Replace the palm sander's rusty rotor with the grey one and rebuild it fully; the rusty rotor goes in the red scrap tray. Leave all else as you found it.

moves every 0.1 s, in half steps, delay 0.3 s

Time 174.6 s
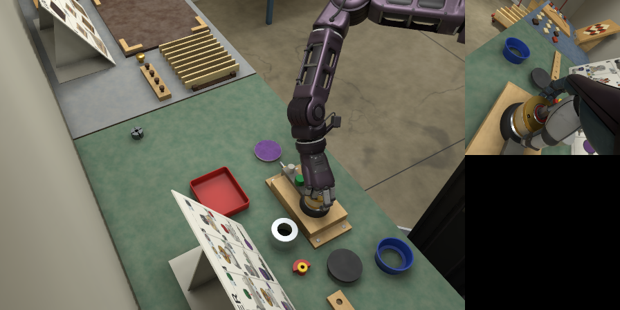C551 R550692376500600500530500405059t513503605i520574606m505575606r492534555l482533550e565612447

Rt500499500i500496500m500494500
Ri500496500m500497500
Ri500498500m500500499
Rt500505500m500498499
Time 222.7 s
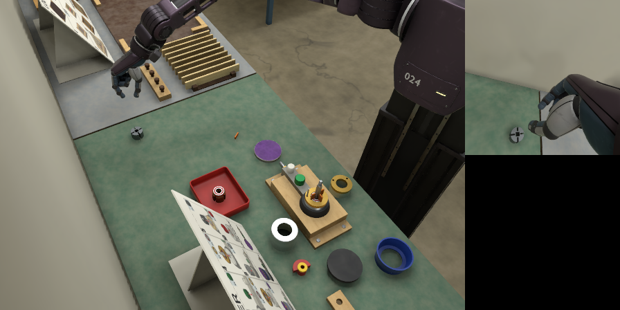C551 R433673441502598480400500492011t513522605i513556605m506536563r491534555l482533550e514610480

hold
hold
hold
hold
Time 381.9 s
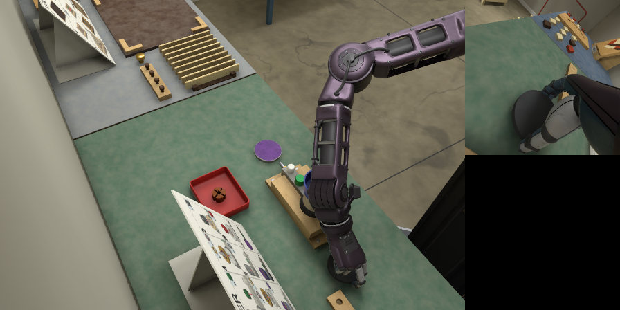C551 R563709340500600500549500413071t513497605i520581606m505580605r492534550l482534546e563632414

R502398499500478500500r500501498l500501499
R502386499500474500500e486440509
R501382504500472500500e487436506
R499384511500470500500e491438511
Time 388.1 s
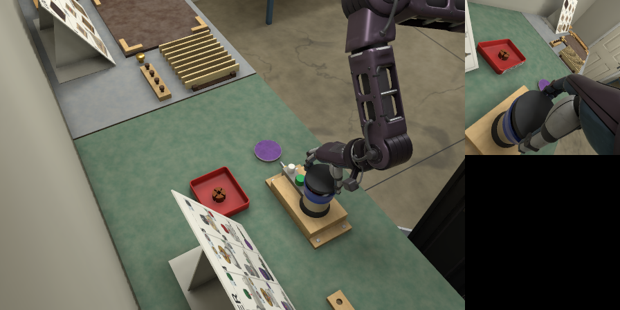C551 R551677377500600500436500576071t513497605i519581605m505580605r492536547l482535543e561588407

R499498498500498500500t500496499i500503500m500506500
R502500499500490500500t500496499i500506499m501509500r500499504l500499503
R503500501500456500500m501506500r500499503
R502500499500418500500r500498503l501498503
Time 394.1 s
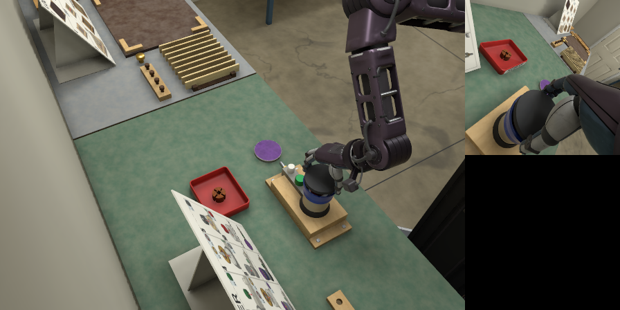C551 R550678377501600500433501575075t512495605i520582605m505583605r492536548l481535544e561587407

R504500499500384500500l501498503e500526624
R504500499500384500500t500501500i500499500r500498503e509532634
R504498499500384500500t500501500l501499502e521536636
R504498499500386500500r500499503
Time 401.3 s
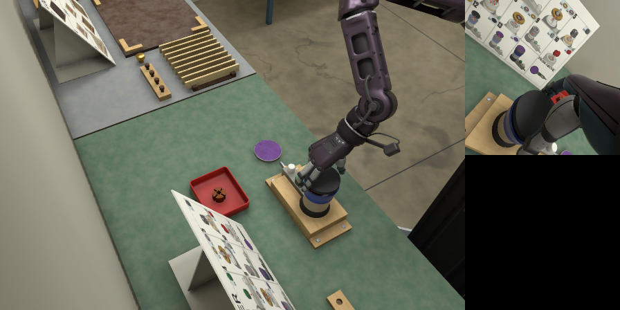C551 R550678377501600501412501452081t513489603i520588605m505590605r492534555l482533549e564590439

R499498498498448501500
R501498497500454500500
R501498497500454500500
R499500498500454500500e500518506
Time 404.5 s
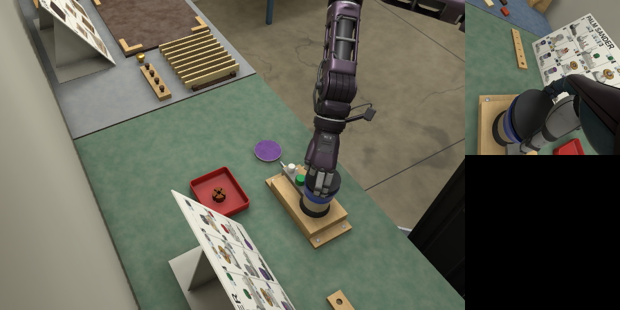C551 R550678377500600501469501405071t511497605i519581606m505580605r492534548l482534543e569602456

R503498495498614501500
R503498495499608503500e465512423
R504500492500598500500e456458394
R504500492501590502500
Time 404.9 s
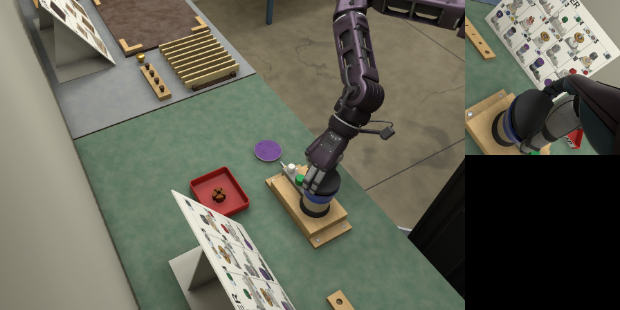C551 R550678377501600501416501445071t511497605i519581606m505580605r492535547l482535543e567611452

R501500496503598501500e472378339
R499498498503608501500t506514502e491392339
R497498499503614501500e505424360
R499498498503612501500e511462389
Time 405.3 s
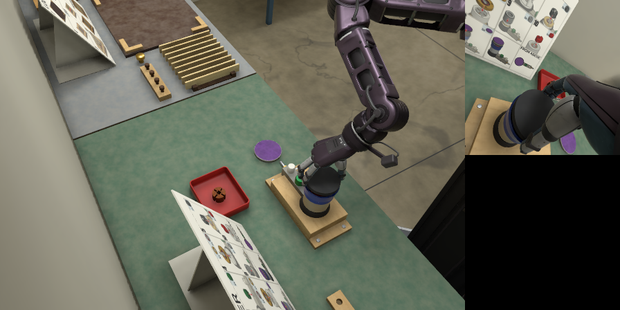C551 R550678377501600499400501499071t511497605i519582606m504580605r491536547l482535543e561605437

R501498497503580501500
Re505494469
hold
hold
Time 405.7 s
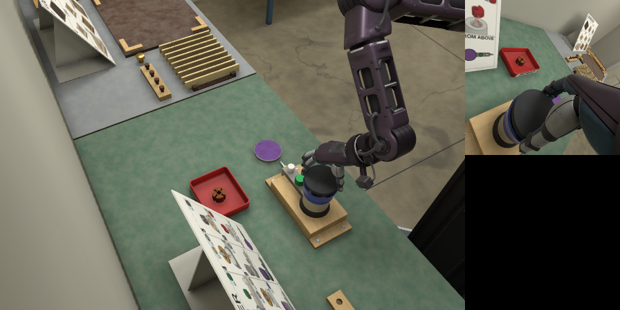C551 R550678377500600499423501564071t512497605i519581606m504580605r491536547l482535543e561589411

Rt502514502i499492502
hold
Rt501508501i499496501m500496500
R501500497t500501500i500499500m500499500e502492493
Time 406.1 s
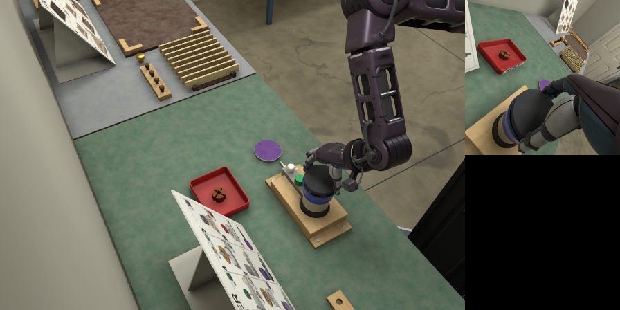C551 R550678377500600500435500576071t514497605i519581606m504580605r491536547l482535543e561588407

Rt500498500i500501500m500502500e505488488
R501500497t501497499i501503499m500504500
R501500497500480500500t501497499i501505499m501510500r500500501l500500501e505484496
R502500499500440500500t501496499m501509500r500499503l500498502
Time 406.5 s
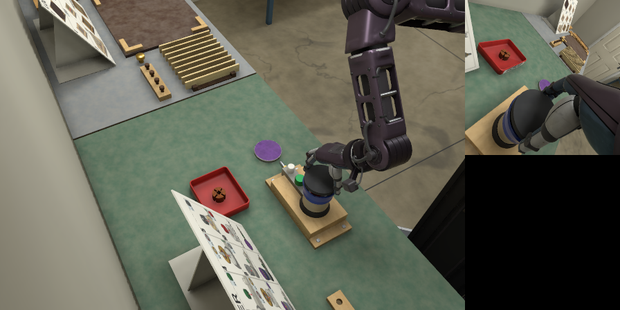C551 R550678377500600500435500576072t513496605i519582606m504580605r491536547l482535543e561588407

R502500499500404500500t499497499i501505498m501505500l501498505e498484547
R504500501500388500500r500499505l500499503e493502582
R504498501500386500500i500503499m500499500e493518609
R504500501500386500500r500500503l500500501e499528628
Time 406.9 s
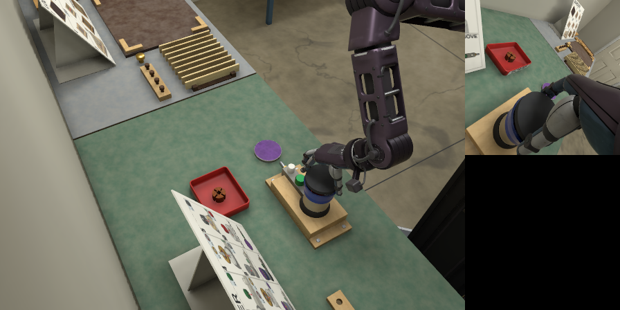C551 R550678376500600500419500559081t514491604i520586605m505590605r491535549l481534544e562584408

R504500499500386500500e510534635
R502500499500386500500r500500502l501500501e521534632
R502498499500386500500l501500501
R502498499500390500500l500500501
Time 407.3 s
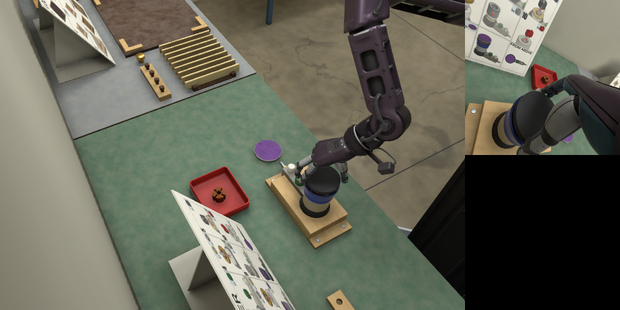C551 R550678377501600500400501497081t513490603i520588605m505590605r491534553l481534547e561587424

R502498499497398499500l500500501
R500498500497420499500l500500501
R497498499497442499500
R499498498498454501500
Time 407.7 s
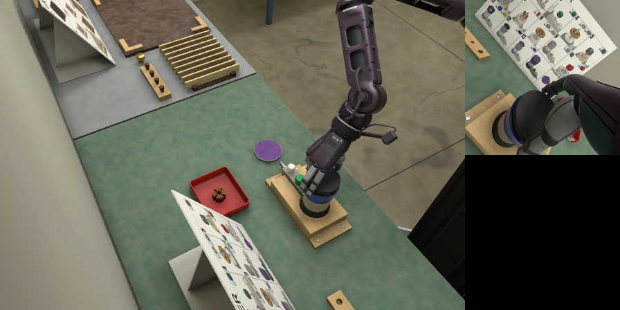C551 R550678377500600502429501430081t512490603i520589604m505590605r491534555l482533549e565592445

R501498497498456501500
R500498500500456500500e501506502
R499500498500452500500
R503500497500450500500e502552520
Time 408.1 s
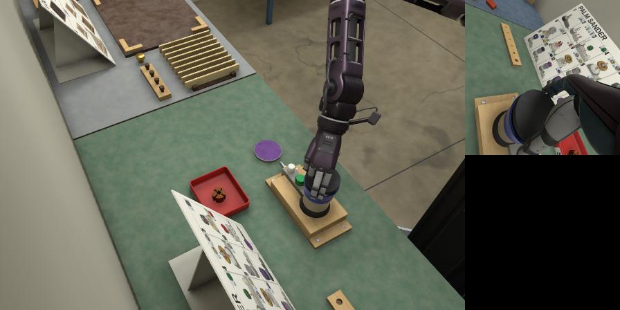C551 R550678377500600501470501405081t512490603i520589604m505590605r491534555l482533549e567593450

R505500496500448500500
R504498501500448500500e502554514
R504500499500434500500
R502500499500410500500
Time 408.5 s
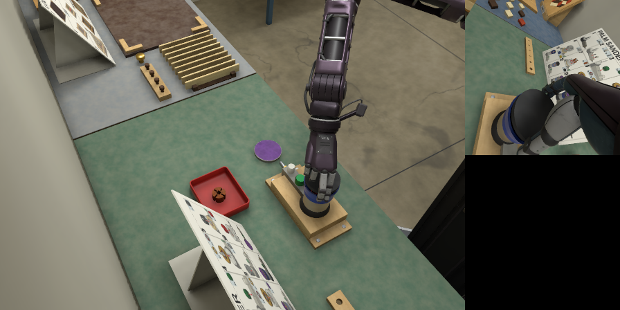C551 R550678377500600501496501400081t512490603i520589604m505590605r491534555l482533549e567597451

R501498497498392501500e475528441
R501498497497386499500t500501501i500499501m500499500
R503500497500384500500t500507501i500495501m500495500e469512409
R503502497502386499500i500493501e473500402
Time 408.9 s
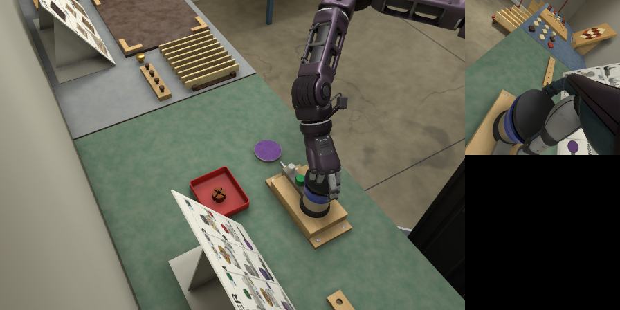C551 R550678377500600501539501408081t513490603i520589604m505590605r491534555l482533549e566607450

R501498497503412501500t500505501m500495500
R502496499501454502500t500499500i500499500m501500500
R503500501501512502500t499506502i500496501m500497500
R503500503501564502500t499513503i500492502m500494501r500500498l501500498
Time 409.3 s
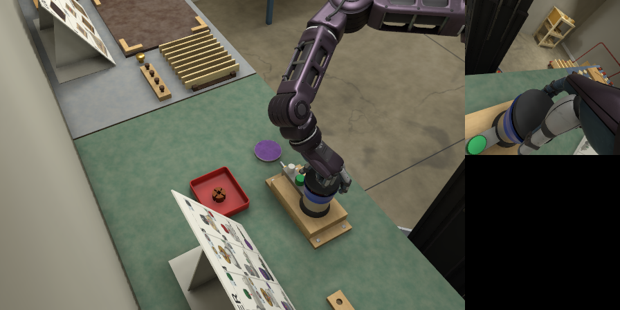C551 R550678377500600499592500460079t513493604i520584605m505586605r491534555l482533549e560609434

R503500503502600499500t500518503i500490502m500492500e519492578
R503500501500614500500r500500498
R504500499500618500500t504516503i499490501m500493500r500500498l500500498
R504500499500616500500t505515502i498489501m500492500r500500498
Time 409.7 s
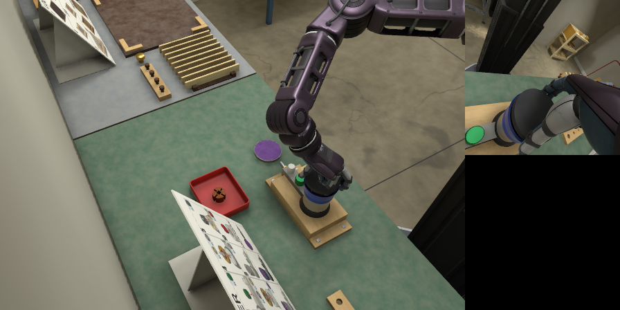C551 R550678376499600499593500462075t511495604i520583606m505582605r491534555l482533549e560609434

R504500499500604500500r500500498l500500498
R504500499500586500500m500493500r500500498l500501498e520464536
R504500499501572502500
R506500498501564502500m500494500r500500498l500501498e508472512
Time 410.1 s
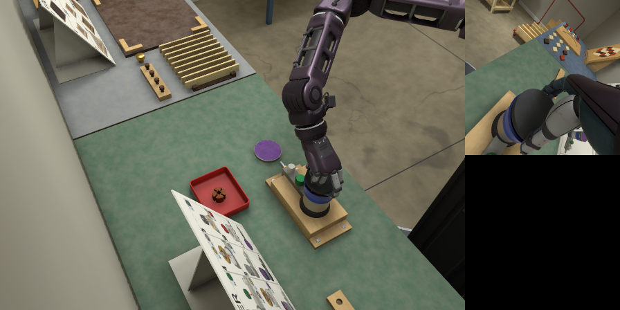C551 R550678377500600501542501409072t511497605i520582606m505581605r492534552l482533546e566606449

R508500498500562500500e511504522
R508500498498562501500e513532527
R506500498500564500500r500501498
R503500497500572500500
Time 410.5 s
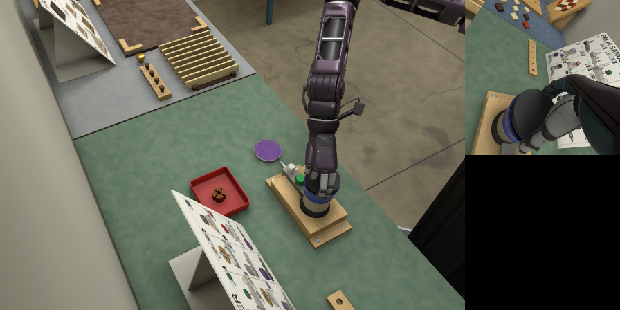C551 R550678377500600501487501401072t512497605i520581606m505581605r492534549l482535544e569601455

R503500497500590500500
R503500495501606502500
R503498495499616503500
R504498492499614503500e463516424
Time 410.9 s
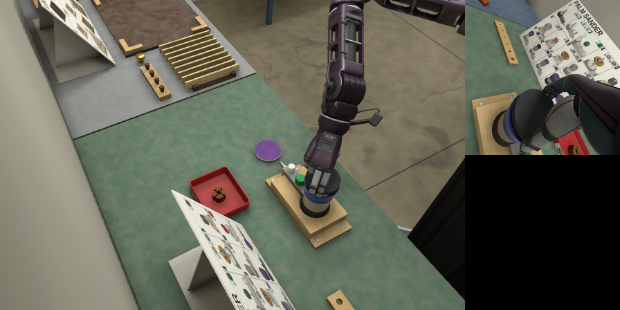C551 R550678377501600501452501412071t511497605i519581606m504581605r492535548l482535543e570606457

R506500492500604500500e456470401
R504500492502594499500t505515502r500501499
R503500495503596501500e467384345
R499498498503606501500e486384332
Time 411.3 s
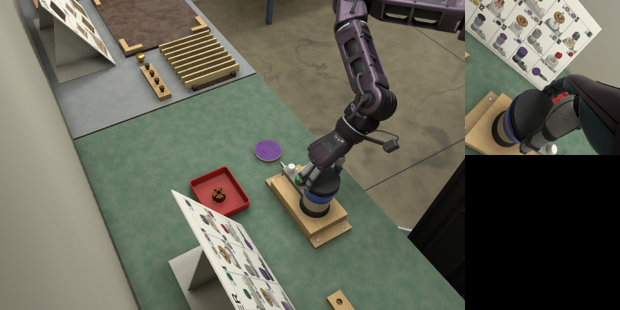C551 R550678377501600500404501473071t512497605i519581606m505581605r492535547l482535543e564610445

R497498499503614503500e502414350
R499498496503616501500t505512502e510452386
R499498498501586502500t501506501i499496501m500497500e511474423
R499500498t499500500i500501500m500501500
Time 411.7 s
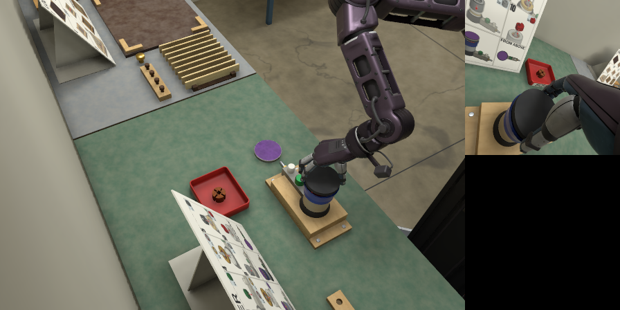C551 R551678377501600499404501529071t512498605i519582605m504581605r492536547l482535543e560595423

R499500498500482500500t499498500i500503500m500503500e506482487
R499500498500430500500t501497499m500505500
R501498497502398499500t502496499i500505499m500508500r500500501l500499502
R503498501500386500500t501495499m501506500r500498505l500499503e497498583
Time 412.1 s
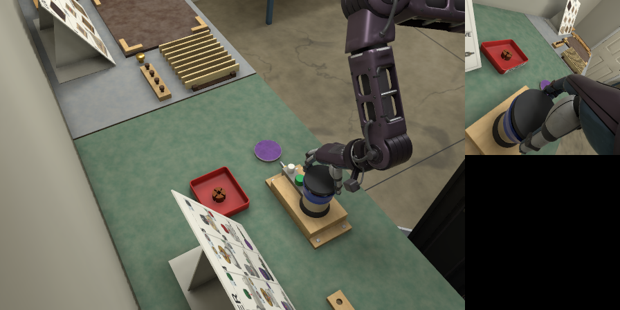C551 R550678377500600500434501575073t511496605i519583605m504582605r492536547l482535543e561588407

R504500501500384500500m501503500r500499504e496516613
R504500501498386501500r500500504l501498503e502530632
R504500501500384500500i501500500r500500504l501499503e514536634
R502498499498386501500r500499504l501499502
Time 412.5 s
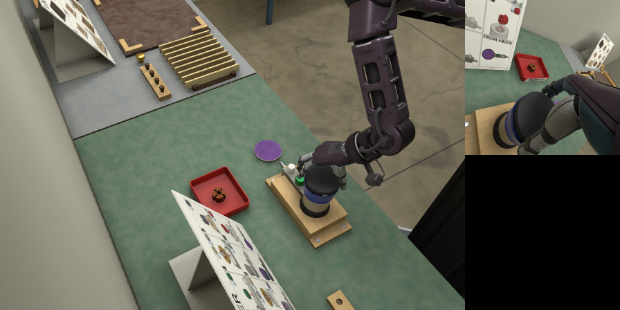C551 R550678376501600501404501529081t513491604i519589604m504590605r492535548l481534545e561585414

R502498499498386501500l500500501
R502498499498390501500l500500501
R502498499500404500500r500500501
R501498497498426501500
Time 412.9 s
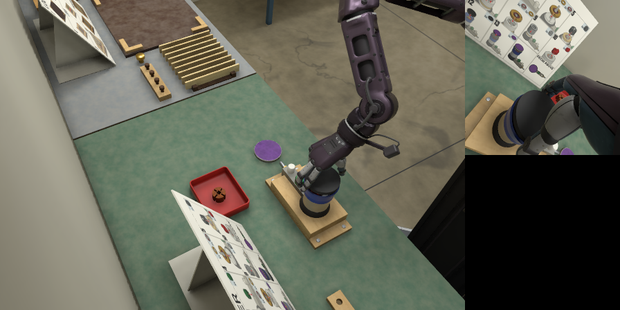C551 R550678377501600501415501448081t513489603i520589604m505590605r492534554l482532549e564591442

R501498497498446501500l500500501
R502498499498454501500
R500498500500456500500
R499498498500454500500e499512504
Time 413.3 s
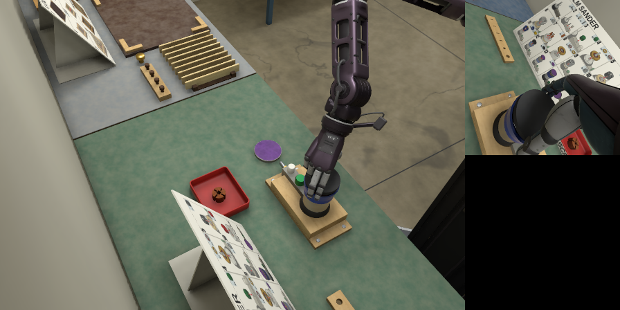C551 R550678377500600501454501411081t513489603i520589604m505590605r492534555l482532549e567593449

R501500496500452500500
R503500497500448500500e502560520
R504500499500448500500
R504500501500446500500
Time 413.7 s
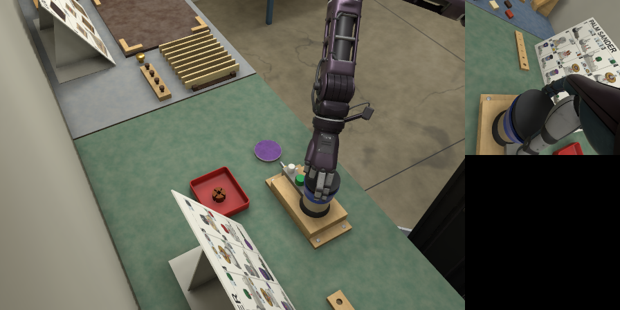C551 R550678377500600501482501402081t513489603i520589604m505590605r492534556l482532550e567593450

R504498499500428500500
R503498497499404498500
R501498497497388499500
R503500497497384499500e471518421
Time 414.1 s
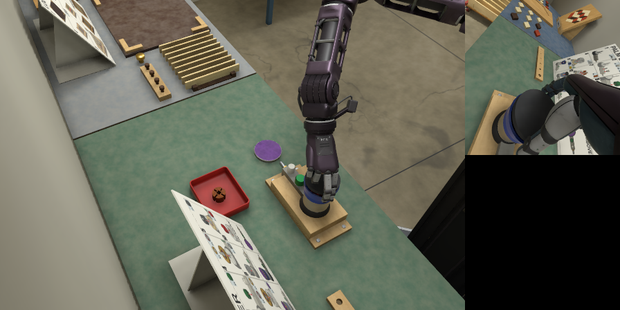C551 R550678377499600501515501401081t513489603i520589604m505590605r492534556l482532550e567603452

R503500497500384500500
R503500497501388502500e472488400
R502500499503422501500
R500498500503462501500
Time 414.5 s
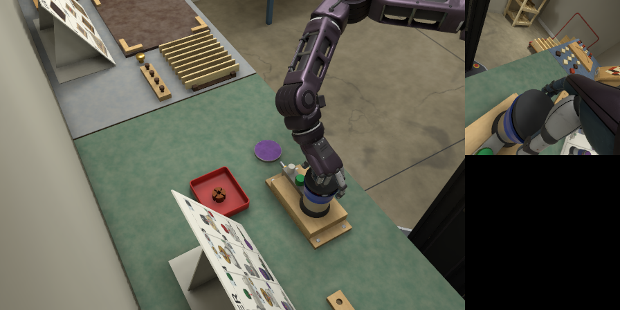C551 R550678377500600499574500432081t513489603i520589604m505590605r492534556l482532550e563609442

hold
hold
hold
R502500499501502502500t500505501i500493501m500495500
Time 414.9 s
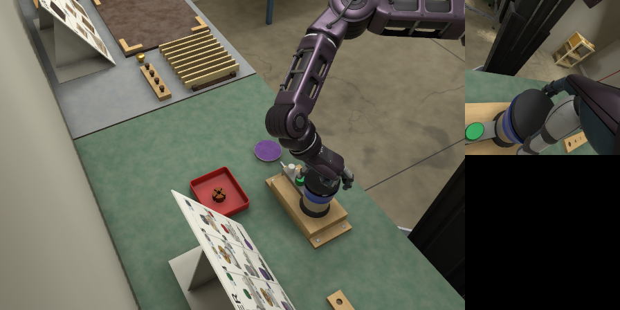C551 R550678376501600499598499479081t513489603i520589604m505590605r492534556l482532550e559608428

hold
Rt500507501i500494500m500495500
R502498499500502500500i499500500m500495500
Rt500505501i500498501m500499500
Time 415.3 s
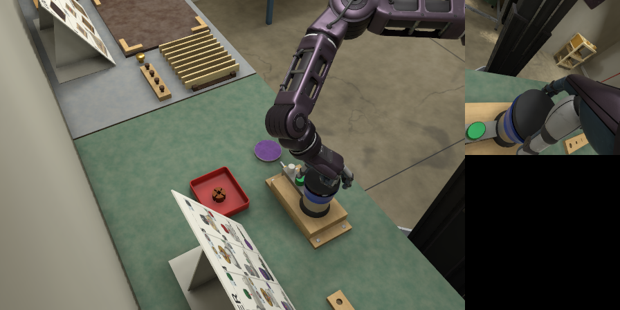C551 R550678377500600500598500480081t513491604i520587605m505589605r492534556l482532550e559608428

R502498499500510500500t500511502i500494502m500496501r500500498l501501498
R504498499500544500500t500517502i499489502m500493501e505492536
R504498499500584500500t501517501i499489501m500492500r500500497l501500498
R504500501501608502500t501518501i498489501l500500498
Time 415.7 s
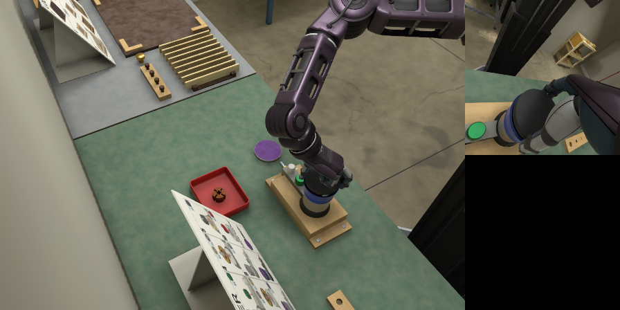C551 R550678377500600500598500478074t513497605i520584605m505583605r492534555l482532550e559608429

R504500501500614500500r500500498l500500498
R504500499500616500500t502518501r500500498l500500498
R502500499498612501500i499490501r500500498l500500498
R503500497499598503500e525484551
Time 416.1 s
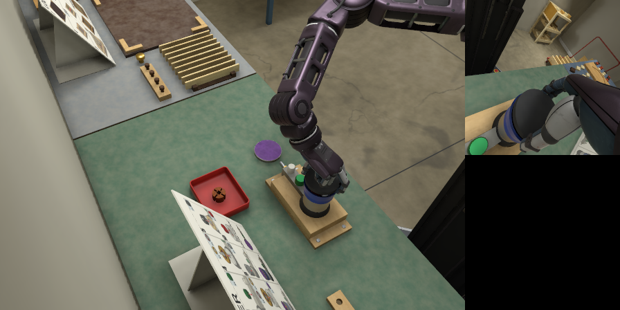C551 R550678377499600501573501432071t512498605i520582606m505582606r492534552l482533547e563606443

R503498497498578501500r500500498l500501498
R503500497500568500500e509478514
R503500497500564500500e509492516
R505500496500564500500t503517501r500501498l500501499e512520524
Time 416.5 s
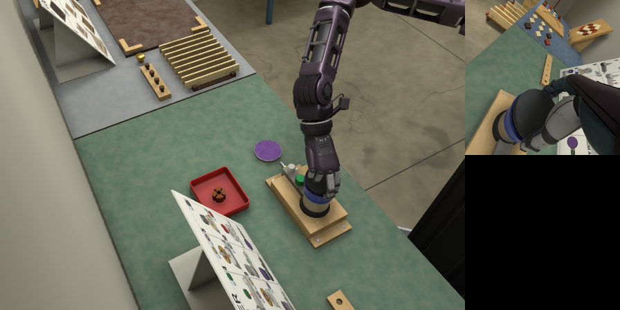C551 R550678377499600501519501402071t512498605i520582605m505582605r492534550l482533545e567603452

R503500497500566500500e513548527
R501500497500572500500
R501500497503588501500t505516501i499491501m500495500r499501499
R501500496501604502500
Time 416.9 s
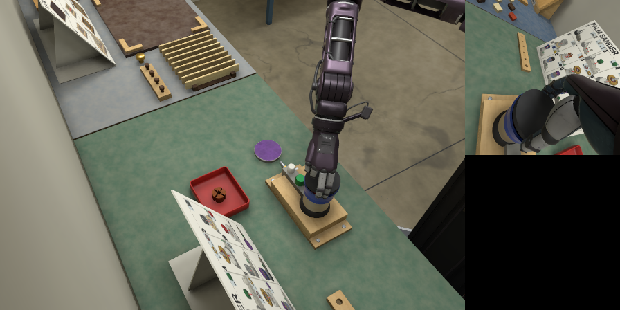C551 R550678377500600500476500403071t511498605i520581605m505581605r492534549l482534544e569602456

R501500496501614502500t505515501i499491501
R501498496501614502500t504514501i499492501r500501500
R501500496500600500500t504513501m500496500e464500419
R502500493500580500500t503512501i499493501e459444404
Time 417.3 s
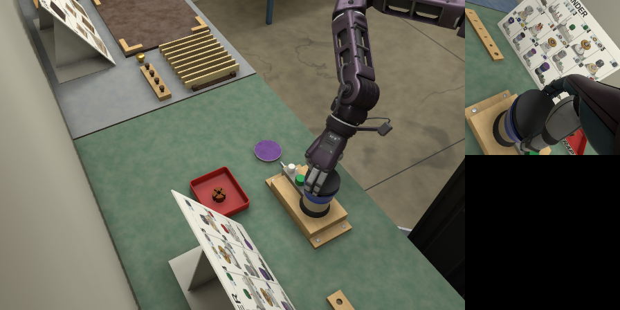C551 R550678377501600501429501429071t512498605i520582605m505582605r491535547l482535543e570610456

R501500496503568501500t504511501i500493501m501497500
R499498498504576501500t504510501e472390368
R498498501504596501500t504509501i500494501e486394351
R498498501504610501500t504508501i500494501e500412351
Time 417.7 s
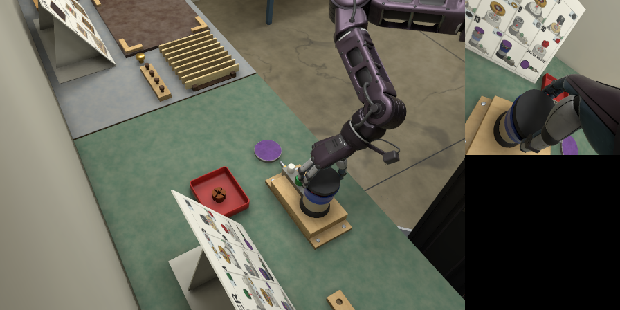C551 R551678377501600499401501487071t512498605i519582605m504582605r492536547l482535543e563610443

R499498498504616501500t504507501m500498500e512438368
R499498498503594501500t502504501i500497501m500499501e516458405
R499498498503554501500t499500500i499500500m499500500
R500498500502496499500t500498500i500502500m500502500
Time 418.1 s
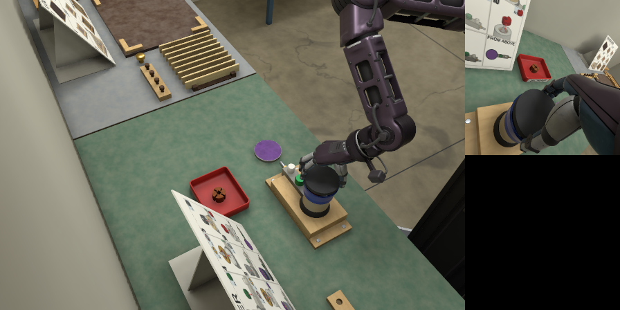C551 R551678377501600499414501551071t512498605i520582605m505582605r492536547l482535543e560589412

R500500500502440499500t501496500i500504500m500504500e503480516
R500500500502402499500t502493499i500506499m501507500r500500501l500500501e501482542
R504498499502388499500t501494499i500504499r500499504l500499503e495500577
R504498501502386499500r500499503e493520609
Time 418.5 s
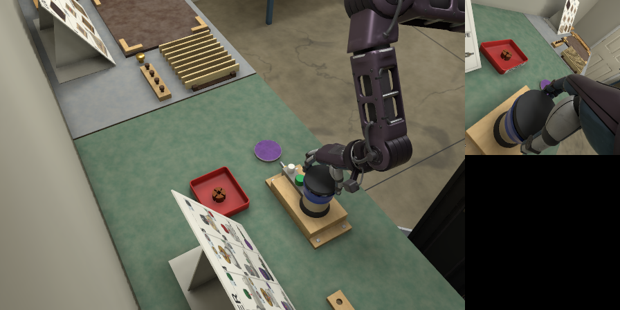C551 R550678377500600499432501574074t511496604i519584605m504583605r492536547l482535543e562587406

R503498501500386500500t500499500r500499505l501499504e500530630
R502500499498384501500r500499504l500500503e511534639
R502498499498384501500r500499504
R502498499501386502500r500500502l500500501
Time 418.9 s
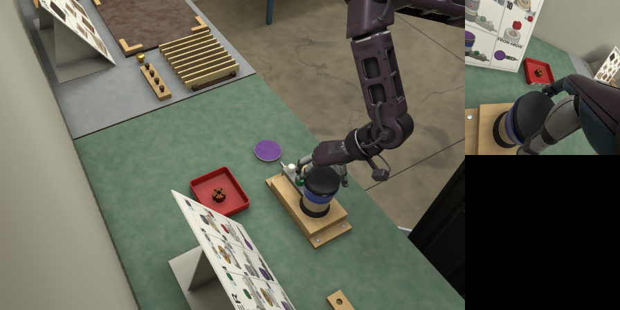C551 R550678377501600501400501505081t513489603i520589604m505590605r492535551l482534546e561587424

R502498499501390502500r500500501l500500501
R502500499500402500500
R500498500497424499500
R497498499497444499500
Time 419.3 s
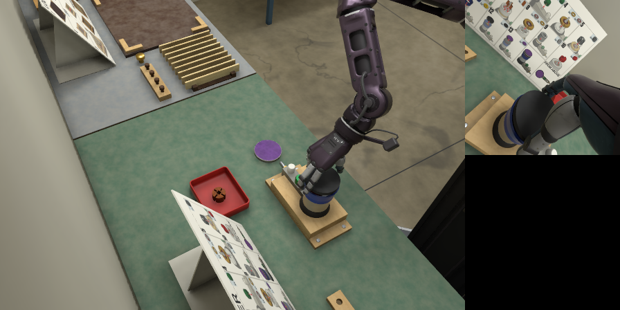C551 R550678377501600501418501443081t513489603i520589604m505590605r492534555l482534548e564591441

R499498498498454501500l501499501
R499500498500456500500
R500500500500454500500e499510503
R499500498500452500500
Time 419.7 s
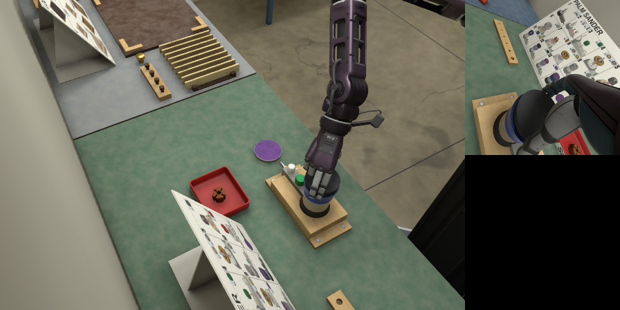C551 R550678377500600501463501407081t513489603i520589604m505590605r492534555l482534549e567593450

R501498497500450500500e502550520
R503498497500450500500
R504498499498448501500
R504500499498434501500
